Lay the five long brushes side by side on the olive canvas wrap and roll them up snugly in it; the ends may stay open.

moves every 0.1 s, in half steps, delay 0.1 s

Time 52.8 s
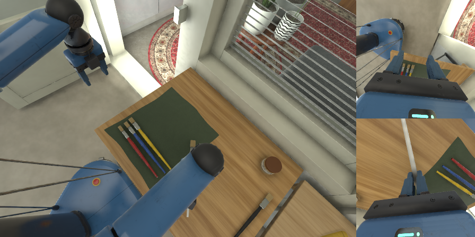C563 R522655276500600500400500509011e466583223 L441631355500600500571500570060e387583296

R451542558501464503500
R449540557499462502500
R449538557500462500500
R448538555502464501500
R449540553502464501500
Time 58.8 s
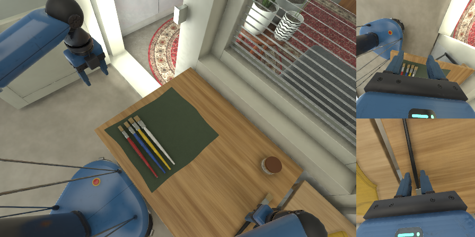C563 R573661240500600501436499577025e503572226 L441631355500600500571500570060e387583296

R500566500
R500564500
R500558500
R500550500
R500544500
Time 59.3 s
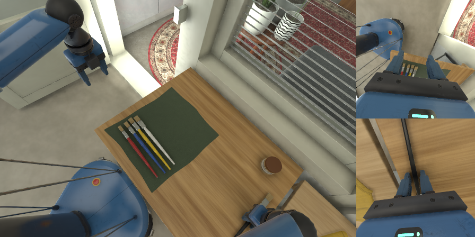C563 R573668240500600501436500577025e510567227 L441631355500600500571500570060e387583296

hold
hold
R500540500500500500497
hold
hold
hold
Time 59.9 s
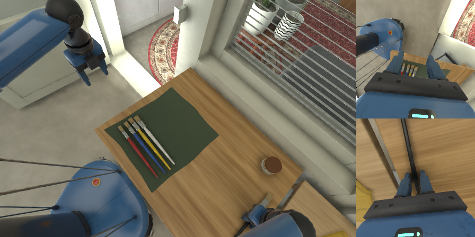C563 R573668240500600501436500577025e511567227 L441631355500600500571500570060e387583296

R500538500500500500497
R500538500500500500497
R498540499500500500497
R500540500500500500497
R500540500500500500497
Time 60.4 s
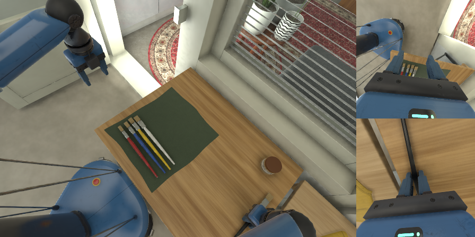C563 R573668240500600501436499577016e511567227 L441631355500600500571500570060e387583296

R500538500500500500497
R498540499500500500497
R500540500500500500497
R500540500500500500497
hold
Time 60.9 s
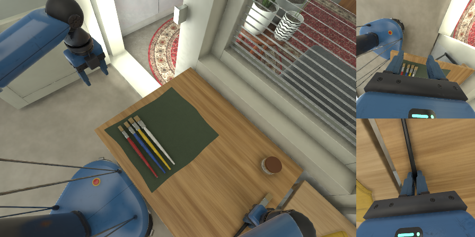C563 R573668240500600501436500577012e511567227 L441631355500600500571500570060e387583296

hold
R500540500500500500497
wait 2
R500534500
R500526500
R499516502
R497508503500498500500
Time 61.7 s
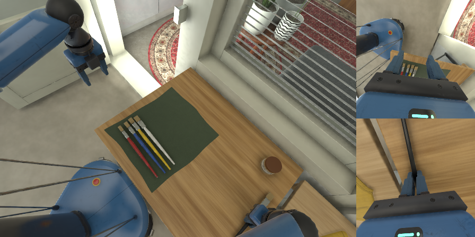C563 R573666240500600501436500577011e509568227 L441631355500600500571500570060e387583296

R490504509500494500500
R483504517500490500500
R472508528500484500500
R462514537500478500500
R453524544500472500500
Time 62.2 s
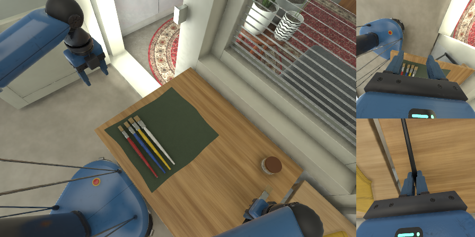C563 R568657244500600501429500570011e498574226 L441631355500600500571500570060e387583296

R446534550500470500500
R444538555500468500500
R442538559500466500500
R442540559500466500500
R441542556501466503500
